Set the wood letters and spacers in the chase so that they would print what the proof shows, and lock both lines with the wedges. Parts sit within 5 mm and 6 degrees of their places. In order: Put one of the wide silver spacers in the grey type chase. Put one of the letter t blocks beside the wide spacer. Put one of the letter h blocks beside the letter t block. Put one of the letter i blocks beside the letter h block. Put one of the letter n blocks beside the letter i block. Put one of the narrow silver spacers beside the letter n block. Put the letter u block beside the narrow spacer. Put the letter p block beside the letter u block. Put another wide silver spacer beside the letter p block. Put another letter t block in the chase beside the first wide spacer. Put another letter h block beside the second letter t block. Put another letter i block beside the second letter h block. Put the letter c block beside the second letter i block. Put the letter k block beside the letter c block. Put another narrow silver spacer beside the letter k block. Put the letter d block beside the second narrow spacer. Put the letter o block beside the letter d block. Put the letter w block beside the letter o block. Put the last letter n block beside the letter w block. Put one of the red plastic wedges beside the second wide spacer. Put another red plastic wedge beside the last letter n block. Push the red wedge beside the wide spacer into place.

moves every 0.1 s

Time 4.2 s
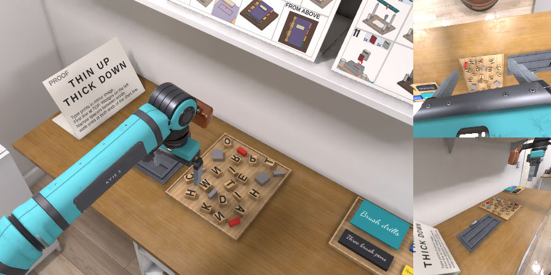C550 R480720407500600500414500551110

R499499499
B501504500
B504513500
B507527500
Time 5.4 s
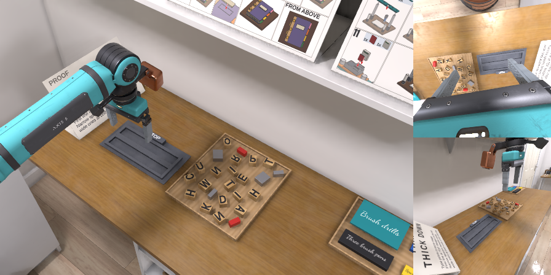C550 R445720443500600500414500551110

B508530500
B505517500
hold
hold
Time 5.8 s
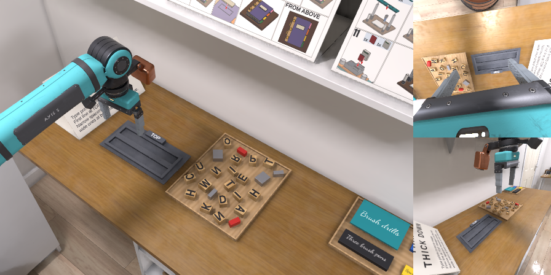C550 R440720448500600500414500551110

hold
hold
hold
R504503501500499500500
R509508503500498500493
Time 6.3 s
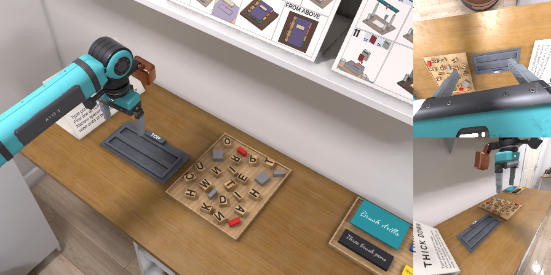C550 R441720448500600500414500551110

R516515506500496500500
R521520508500495500493
R527526511500494500500
R532529514500493500493
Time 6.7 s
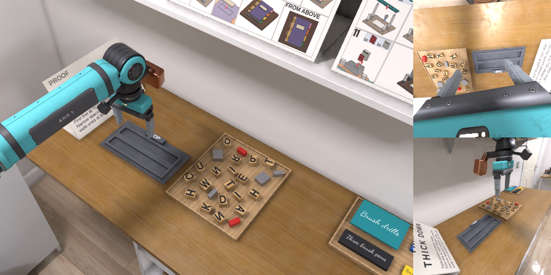C550 R449728451500600500411500546096

R535533515500492500500
R536533514500491499493
R535534512501491499500
R534534512501492499495
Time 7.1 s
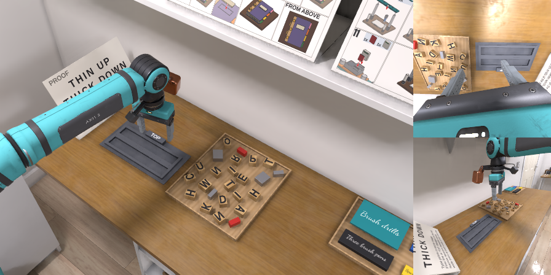C550 R462741457500600500406500535082

R530530511500493500500
R526525510500494500500
R520517507500495500500
R514512505
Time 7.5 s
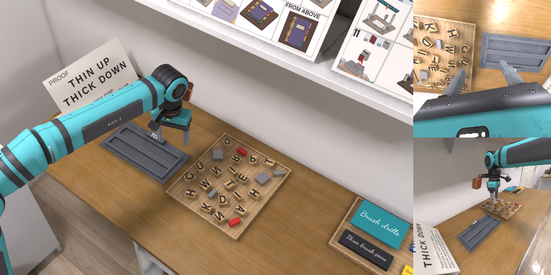C550 R473751461499600500404499527077

R507506503500498499500
R502502501500499499503
hold
R498498499500500500495
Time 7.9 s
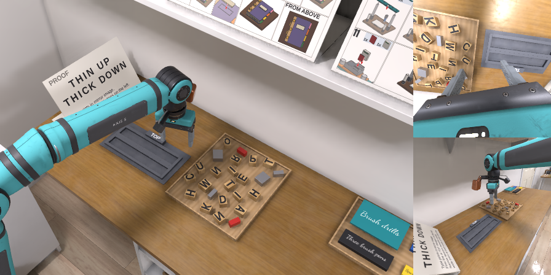C550 R475753462500600500403500526080

hold
hold
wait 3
R498497499
hold
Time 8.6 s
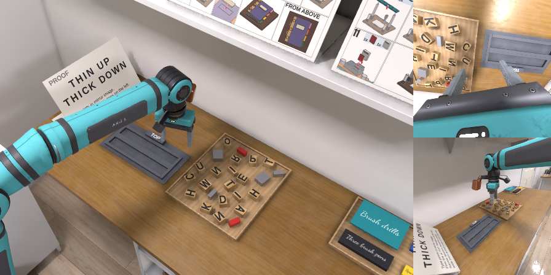C550 R475753462500600500403500526075

hold
hold
R504500502500498500496
R510501504500496500490
R519504508500494500500
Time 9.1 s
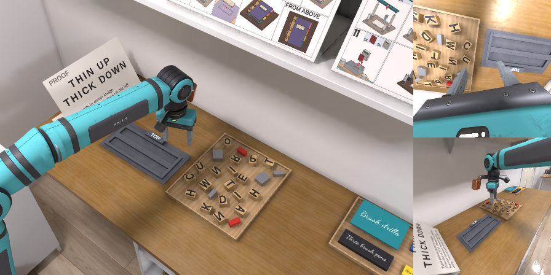C550 R477753463500600500403500523065

R525507510500492500491
R533512513500490500500
R538517515501488499493
R540523516501489499500
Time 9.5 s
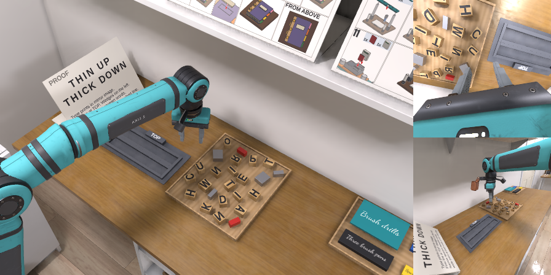C550 R488757468500600500401500511049

R538527516500490500497
R534531514500492500500
R531533512500494499500
R523532509500497499500
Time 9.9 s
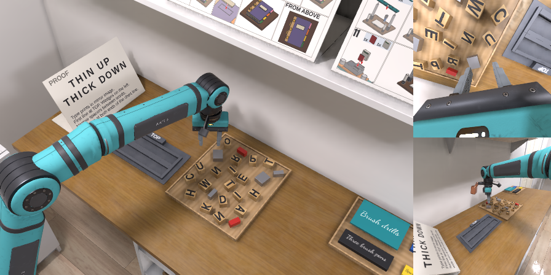C550 R502769473500600500400500499046

R516529507
R509524504
R505518502
R501510500
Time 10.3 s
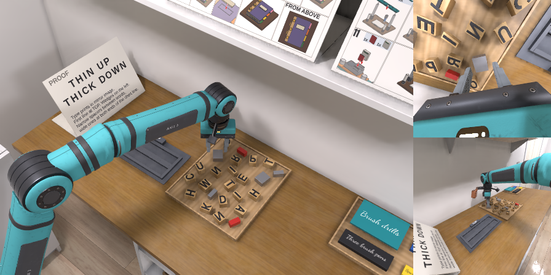C550 R507780476500600500400500499046

hold
R499499500
hold
hold
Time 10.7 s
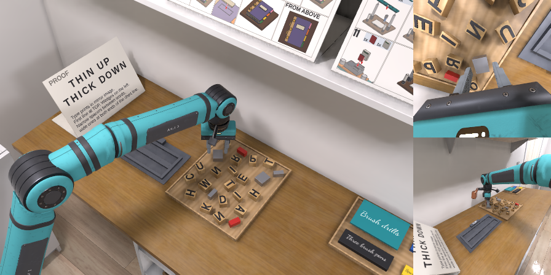C550 R508781476500600500400500499046

hold
R499500499
R499503499500500500503
R499507499
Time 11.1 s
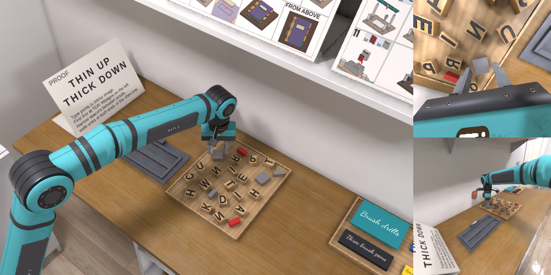C550 R508782476500600500400500499049

R499509499500500500497
R499508499
R499505499
R498502500
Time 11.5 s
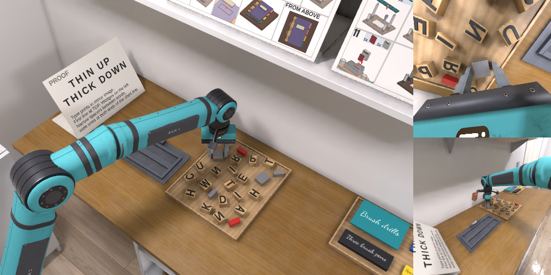C550 R508785475500600500400500499044

hold
hold
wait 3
R499499499500500500495
hold
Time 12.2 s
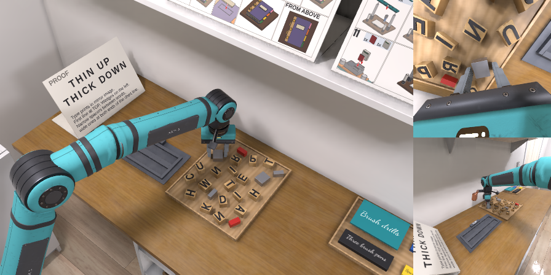C550 R508785475500600500400500499039

R499498500500500500495
R499498500
R499498500500500500495
hold
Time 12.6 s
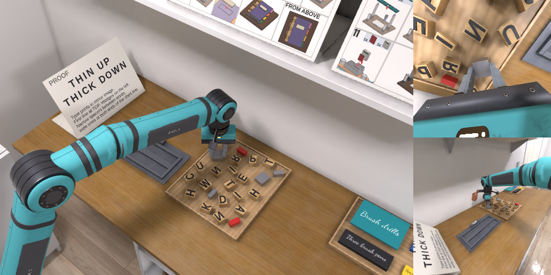C550 R508785475500600500400500499034

hold
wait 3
R499492499
R498485499
R493477499500497499500
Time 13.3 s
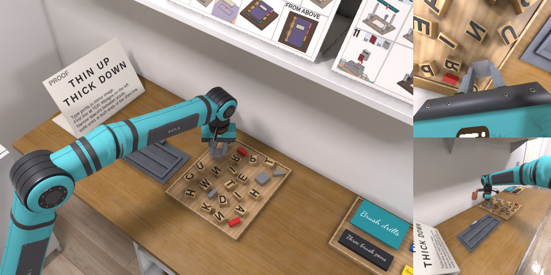C550 R508782475500600500400500498033

R487475499500494499500
R478477499500488500500
R473483498500484500500
R469490498500481500500
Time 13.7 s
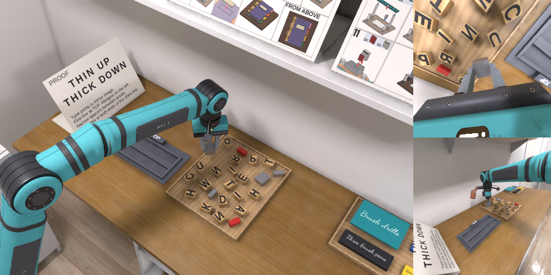C550 R500775475500600500402500482033

R469495498500480500500
R468496499500479501500
R468496499500479501500
R468497498500480500500
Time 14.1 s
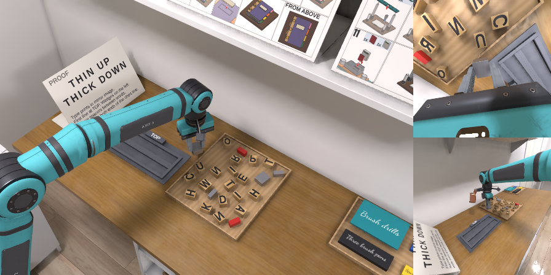C550 R488774474500600500411500455033

R469498498500480500500
R470500498500479500500
R471501497500479501500
R470502497500480501500
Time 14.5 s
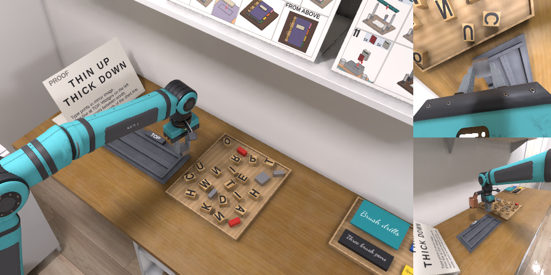C550 R477775473500600500426500432033

R470504498500481500500
R473508499500484500500
R478513500500488500500
R486516500500493501500
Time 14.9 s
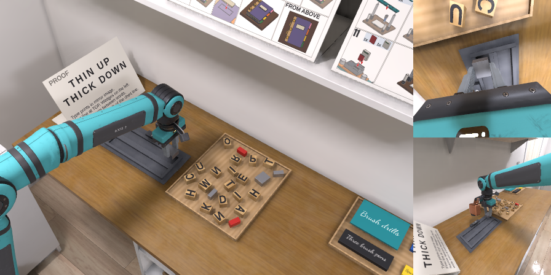C550 R467779473500600500441500419033

R492516500
R497510500
hold
R499499499
hold
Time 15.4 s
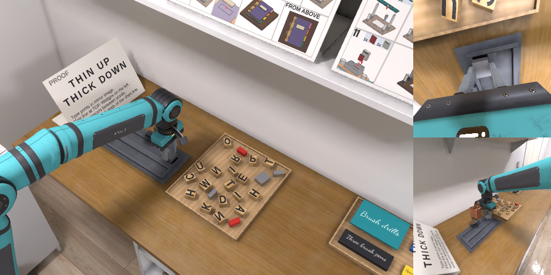C550 R466783473499600500442500418033

hold
R500500499
R500502499
R500503499
R500503499
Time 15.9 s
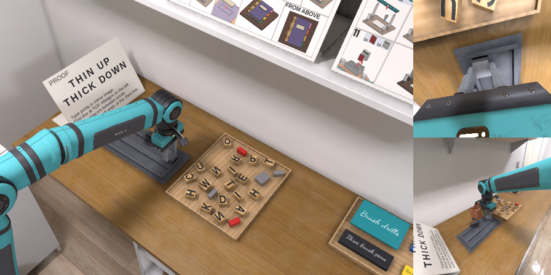C550 R467784472500600500442500418033

R500504499
R500504499
R500503498
R500501498
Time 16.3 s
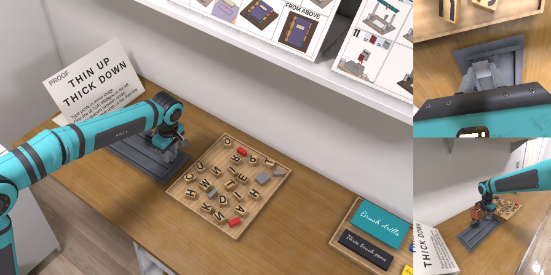C550 R467786472500600500442500418033

R501501498
R501502498
hold
hold
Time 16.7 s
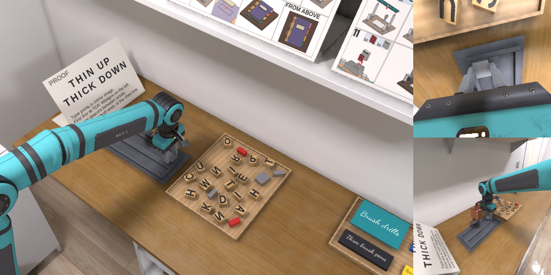C550 R467786472500600500442500418033

R500501498500500499514
R500500498500500499506
hold
R499498499500500500500
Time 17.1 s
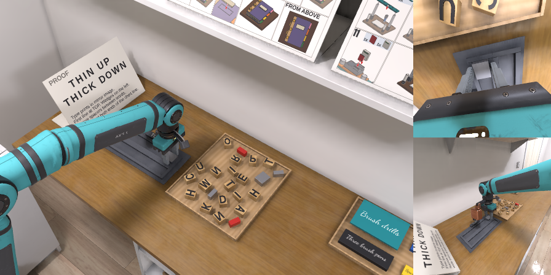C550 R468786472500600500442500418039

hold
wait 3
R498492500
R499485500
R503477497500501500500
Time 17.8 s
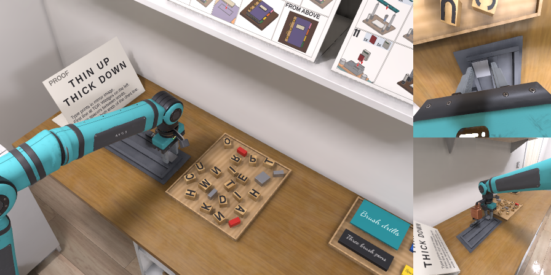C550 R467784472500600500442500418039

R510474493500502500506
R523477486500503500500
R535482481500505500500
R543490476500507500497
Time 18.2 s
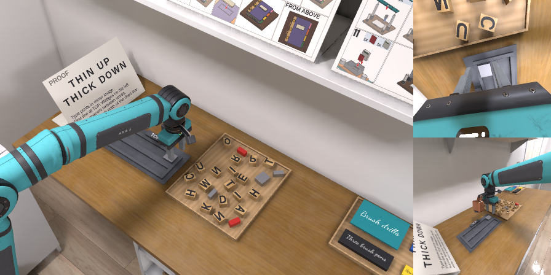C550 R475775467500600500439500421045

R545495474500508500500
R545498472500509500500
R544499472500509499500
R544498472500509499500
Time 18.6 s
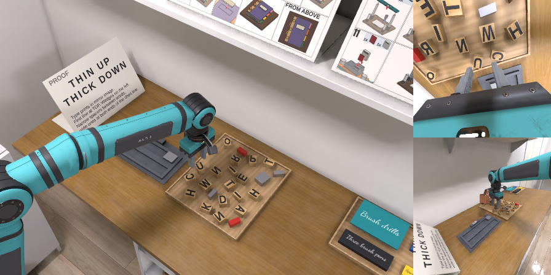C550 R493774458499600501430500428042

R543499472499509499500
R544500472499508499500
R542502473499507499500
R536507477500505500500
